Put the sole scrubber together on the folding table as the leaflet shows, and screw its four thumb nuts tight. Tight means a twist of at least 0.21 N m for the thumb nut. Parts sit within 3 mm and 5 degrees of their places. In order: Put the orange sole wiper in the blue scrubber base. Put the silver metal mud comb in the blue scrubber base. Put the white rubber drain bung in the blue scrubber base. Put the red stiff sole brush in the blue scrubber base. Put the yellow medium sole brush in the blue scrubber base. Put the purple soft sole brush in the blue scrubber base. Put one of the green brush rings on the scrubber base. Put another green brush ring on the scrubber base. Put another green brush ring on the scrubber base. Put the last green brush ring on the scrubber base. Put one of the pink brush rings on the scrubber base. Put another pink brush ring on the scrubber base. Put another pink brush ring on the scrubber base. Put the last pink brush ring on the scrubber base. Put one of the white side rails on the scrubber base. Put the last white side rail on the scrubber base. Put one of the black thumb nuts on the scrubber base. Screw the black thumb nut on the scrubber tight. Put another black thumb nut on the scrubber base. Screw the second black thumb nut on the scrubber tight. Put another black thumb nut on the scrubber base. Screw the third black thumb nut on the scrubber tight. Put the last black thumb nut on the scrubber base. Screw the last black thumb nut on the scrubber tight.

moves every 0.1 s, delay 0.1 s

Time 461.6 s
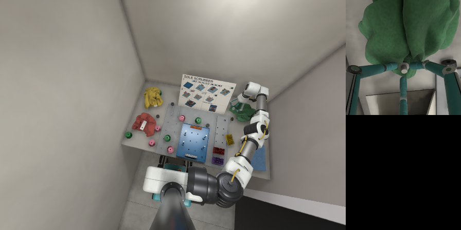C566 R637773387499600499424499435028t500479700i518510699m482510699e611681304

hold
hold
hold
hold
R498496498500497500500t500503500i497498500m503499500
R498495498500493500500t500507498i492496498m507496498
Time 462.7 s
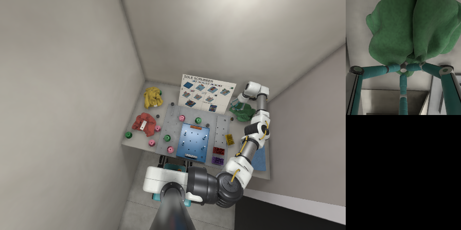C566 R637771387499600499439499421019t500483699i514508699m486508699e612680303

R499498498501478500500
R499498498501478500500
R499499498500477499500
R499498498500478499500
R498499499500478500500
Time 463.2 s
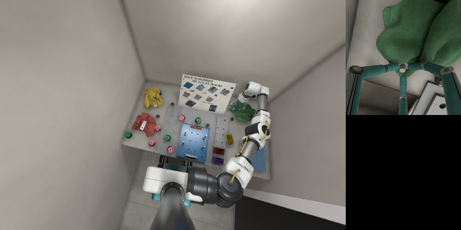C566 R638771388500600499467499406022t500483699i515509699m485508699e612680303

R498502498500483500500
R499506498500487500500
R498508498
R498509498
R497507498
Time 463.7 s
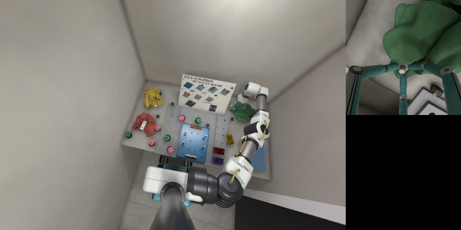C566 R638774388500600499483499401022t500483699i515509699m485508699e611680304

R498505498
hold
hold
hold
hold
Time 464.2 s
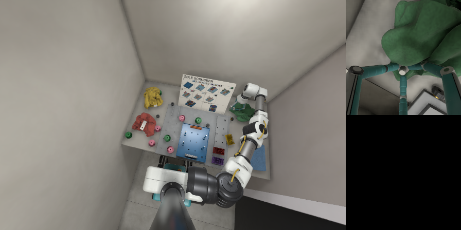C566 R638776388500600499484499401022t500483699i515509699m485508699e610681304

hold
hold
R498498497
hold
hold
hold
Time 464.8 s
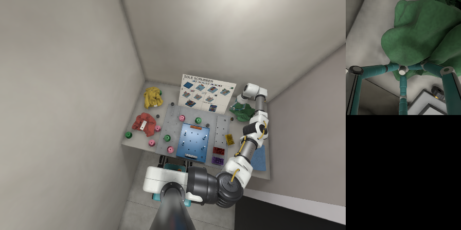C566 R638776388500600499484499401022t500483699i515509699m485508699e611681304

hold
hold
hold
hold
hold
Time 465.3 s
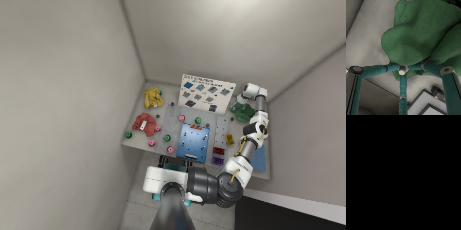C566 R638776388500600499483499401022t500483699i515509699m485508699e611681304

hold
hold
hold
hold
hold
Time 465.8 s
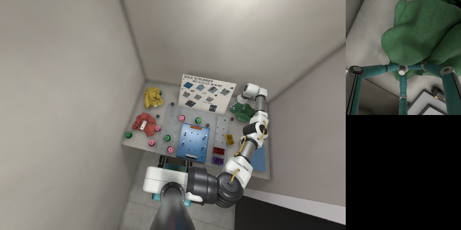C566 R638776388500600499483499401022t500483699i515509699m485508699e611681304

hold
hold
hold
hold
hold
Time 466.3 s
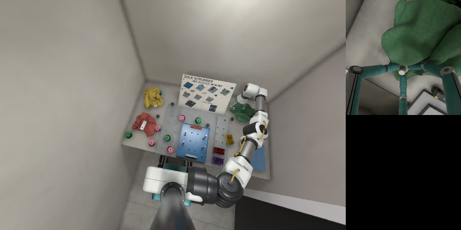C566 R638776388500600499484499401022t500483699i515509699m485508699e611681304

hold
hold
hold
hold
hold
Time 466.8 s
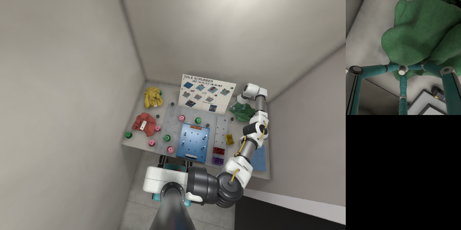C566 R638776388500600499483499401022t500483699i515509699m485508699e611681304

hold
hold
hold
hold
hold
hold
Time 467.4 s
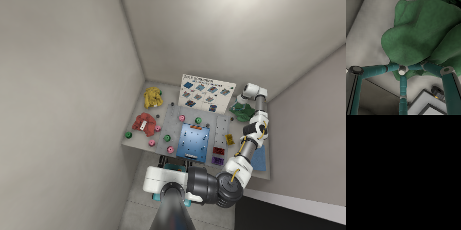C566 R638776388500600499483499401022t500483699i515509699m485508699e611681304

hold
hold
hold
hold
hold
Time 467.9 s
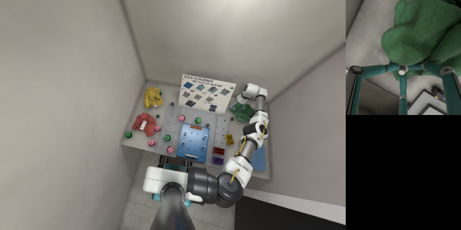C566 R638776388500600499483499401022t500483699i515509699m485508699e611681304

hold
hold
hold
hold
hold
hold
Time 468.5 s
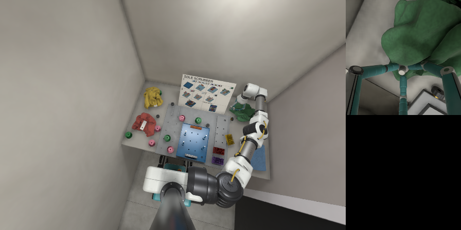C566 R638776388500600499483499401022t500483699i515509699m485508699e611681304

hold
hold
hold
hold
hold
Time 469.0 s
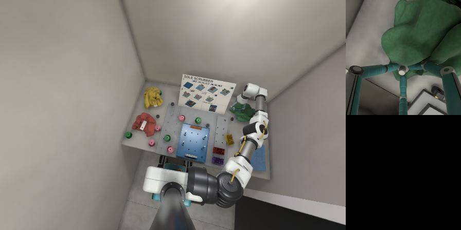C566 R638776388500600499483499401022t500483699i515509699m485508699e611681304

hold
R498499498
R498501498
hold
hold
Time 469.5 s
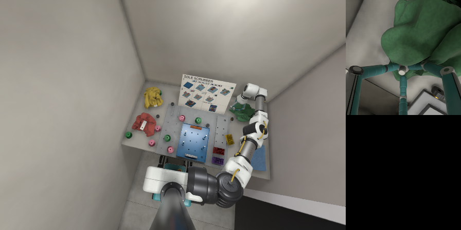C566 R638776388500600499483499401022t500483699i515509699m485508699e611681304

hold
hold
hold
Rt500505500i496498500m503498500
hold
Rt500505500i496498500m504498500
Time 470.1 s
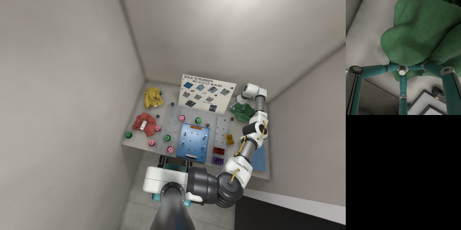C566 R637777388500600499483499401018t500485700i514508700m486508699e610682304

Rt500499500i501500500m504498501
hold
Rt500505498i493496498m505497498
Rt500515495i482490493m513492493
Rt500520493i476486490m520489490
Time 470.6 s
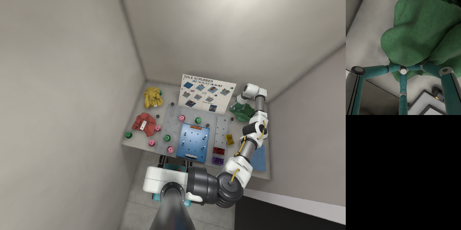C566 R638777388500600499483499401013t500487699i512507700m490505699e610682304

hold
Ri476485489m521488490
hold
Rt500519493i475484488
Ri474484488m522487489
Rt500520493m522486489
Rt500520492i473483487
Rm523486488
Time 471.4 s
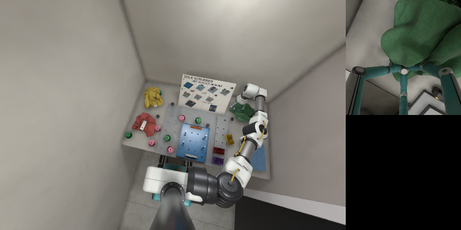C566 R638777388500600499483499401013t500488699i513508700m491506699e610682304

Rt500521492i472483487
hold
hold
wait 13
R499497498
R500492498
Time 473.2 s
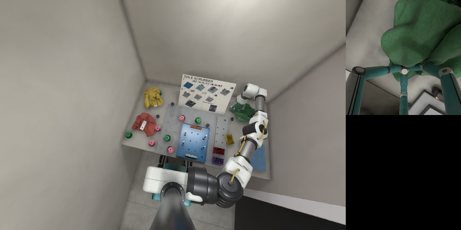C566 R638777388500600499483499401013t500488699i513508700m491507699e610682304

R501485497
R503477496
R505471494500501500500
R508465493500502500500
R511462492500503500500
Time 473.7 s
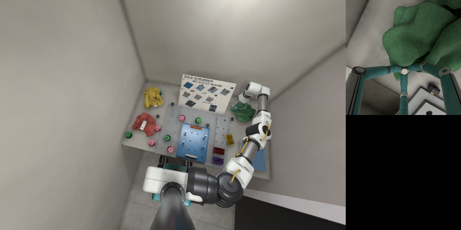C566 R640769386500600499483499402013t500488699i513508700m491507699e615679301

R514460491500504500500
R516460489500505500500
R518461488500505500500
R518461489500506500500
R518461489500506500500
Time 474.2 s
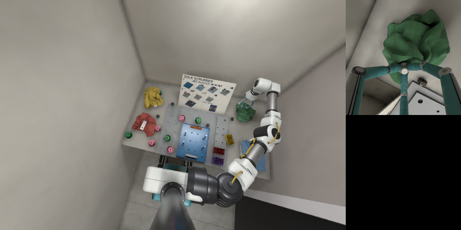C566 R646753383500600499476499403013t500488699i513508700m491507699e621672296

R518461489500506500500
R518462488500506500500
R519463488500506500500
R518463488500506500500
R518463489499506500500
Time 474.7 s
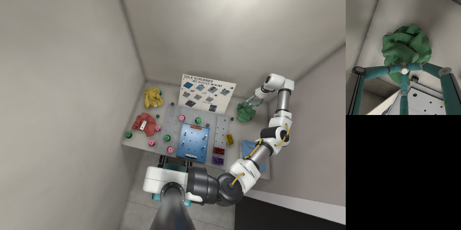C566 R654739379500600499468499405013t500488699i513508700m491507699e625666293

R518462489500506500500
R519462489500506500500
R519462489500506500500
R519462489500506500500
R518463488500506499500
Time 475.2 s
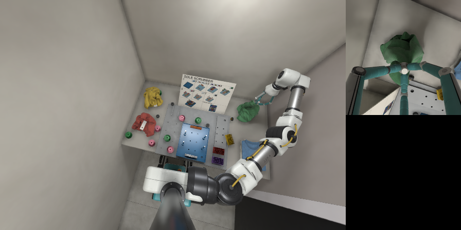C566 R662726375500600499461499408013t500488699i513508700m491507699e627660292

R518463487500506499500
R517465488500506499500
R515468489499505500500
R511472492499504500500
R509476493500503500500
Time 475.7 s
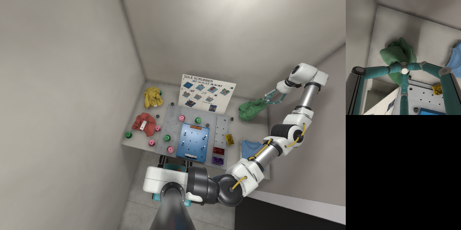C566 R669712371500600499454499411013t500488699i513508700m492507699e627652292

R507481493500503499500
R505486493
R502491495
hold
hold
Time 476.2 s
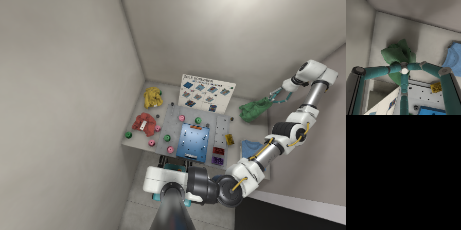C566 R672706370500600499451499413013t500488699i513508700m492507699e627647293

hold
hold
hold
hold
hold
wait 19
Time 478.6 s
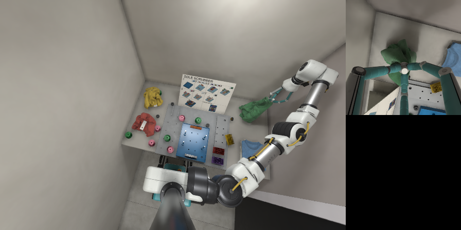C566 R673706370500600499451499413013t500488699i513508700m492507699e626647293

hold
R498503497
R499509497
R500516497
R501522497
R502527497
R502531496
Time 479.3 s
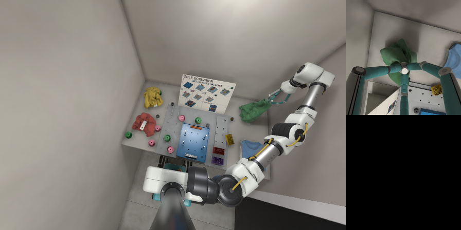C566 R673713369500600499451499413013t500488699i513508700m492507699e627650292

R502533495
R503534495
R503534496
R502534496
R501534497501500500500
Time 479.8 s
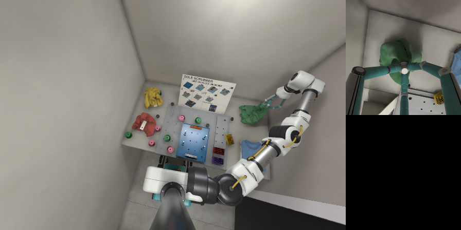C566 R675727368500600499451499413013t500488699i514508700m492508699e627657292

R501534496
R501534495
R501534494
R499533492
R496531490
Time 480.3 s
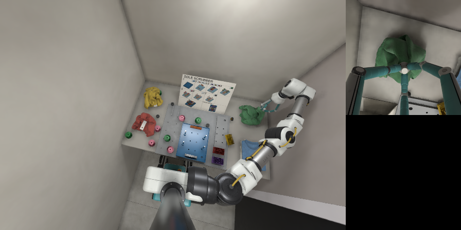C566 R677742367500600499451499413013t500488699i514507700m492508699e626663292

R493530485
R490528480
R487526478
R486525477
R485525477
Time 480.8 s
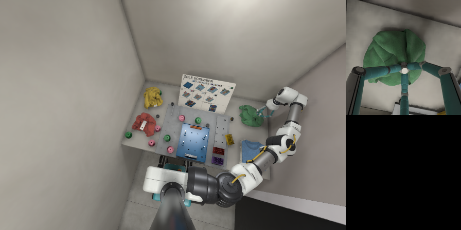C566 R674753362501600499451500413013t500488699i514507700m492508698e630670283

R485526477
R484525477
R482524476
R481521476
R479519475
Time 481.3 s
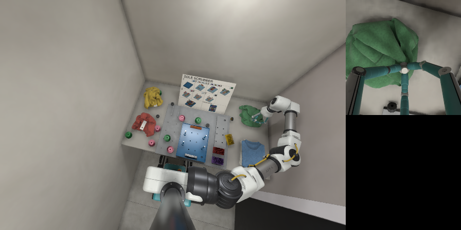C566 R668764353501600499451500413012t500488699i514507700m493508698e635675271

R477515475
R475513475e506506474
R475511475
R475511475
R477509476
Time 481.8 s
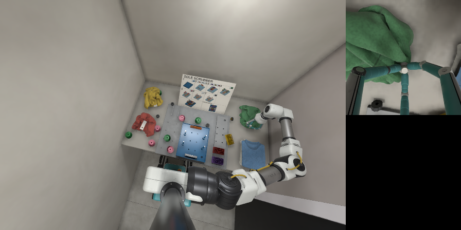C566 R659771343501600499451500413012t500488699i514507700m493508698e638677259

R479508478
R482505480
R486504483
R488503486
R492502489
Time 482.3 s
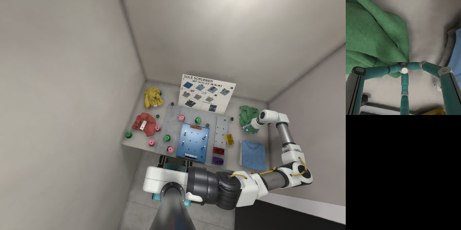C566 R652774335500600499451500413012t500488699i514507700m493508698e640675250

R494501493
hold
hold
hold
hold
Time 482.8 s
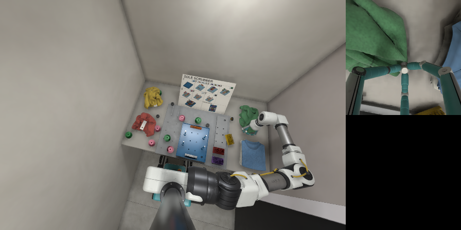C566 R651775333500600499451499413012t500489699i514507700m493508698e641675249

hold
R499498500
hold
hold
R499498500
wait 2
R499500499
R499502499
R499505499
R499505499
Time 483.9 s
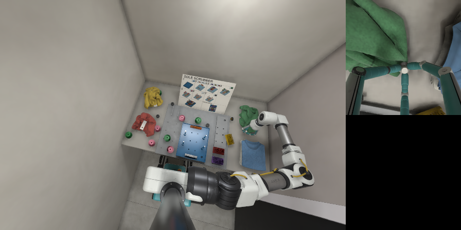C566 R651775334500600499451499413012t500489699i514507700m493508698e641675249

R499504499
hold
R499501499
hold
hold
hold
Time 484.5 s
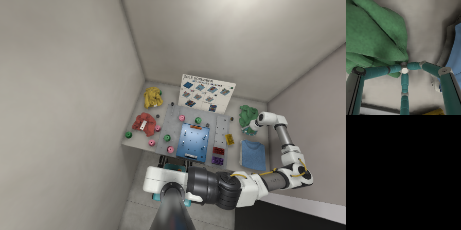C566 R651777334500600499451499413012t500489699i514507700m493508698e641676250

Rt500519493i471485487m520484490
Rt500513496i479489491m513489494
Rt500501499i493497496m500496499
Rt500494501i501502499m492501501
Rt500492501i502503499m491502501
Rt500492501i503503500m491504501
Rt500494501i503503501m496502501
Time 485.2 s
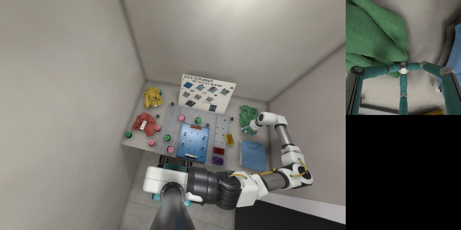C566 R651777334500600499451499413022t500482699i515509699m486509699e641676249

Ri502501500
Rt500501500i500499500m501499500
Rt500503500
Ri499499500
Rt500502499i498499499m502499499
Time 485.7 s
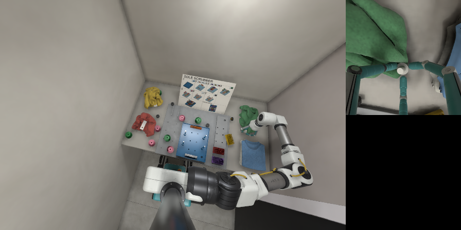C566 R651777334500600499451499413025t500481700i516509699m484509699e640676249

Rt500506498i492496498m508496498
Rt500506498
Rt500503499i496497499m504498499
hold
Rt500501500i499498500m501499500
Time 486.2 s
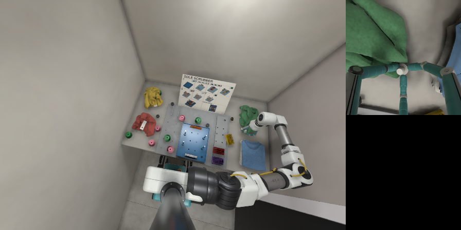C566 R651777334500600499451499413019t500483699i514508699m487508699e640676249

Ri499499500
Rt500501500i499500500m500499500
Rt500501500i499500500m499500500
Rt500502500i502501500m496502500
Rt500504502i504502500m493504500
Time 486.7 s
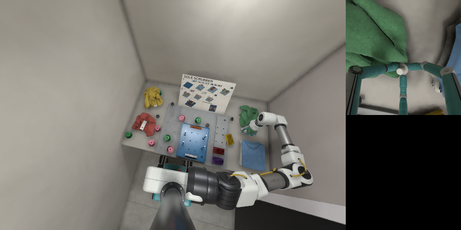C566 R651777334500600499451499413020t500483699i514509699m486508699e640676249

Ri506502500m495503500
Ri502501500m499501500
Rt500502500i499499500m502499500
Rt500502501
Rt500502501i498499500
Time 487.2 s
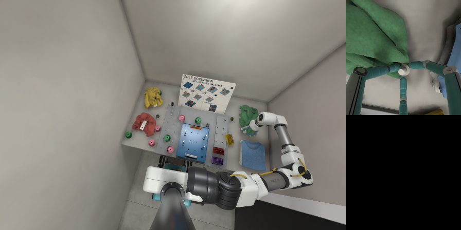C566 R651777334500600499451499413023t500487701i518510699m482510699e640676249

Rt500502501
Rt500502500i497499500
Ri496498499
Ri495497499
Ri496496499
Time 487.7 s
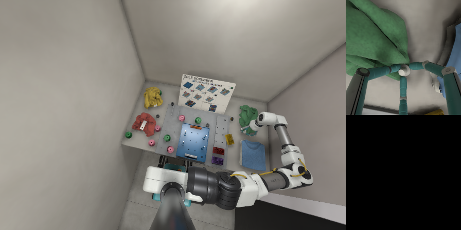C566 R651777334500600499451499413021t500488702i516510699m483510699e640676249

Ri497496499
hold
hold
hold
hold
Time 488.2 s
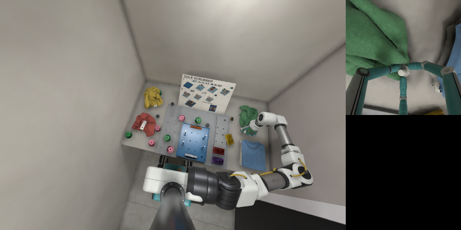C566 R651777334500600499451499413020t500488702i515509699m482510699e640676249

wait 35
R499498500499500500500t500496497i497498500m504498500
R499497500499500501500t500489496i502501500m500501500
R499496500498500501500t500489496i503502500
R499495500497500502500m498501500
R500495502496500502500t500499500
R501496503494500503500t500502501
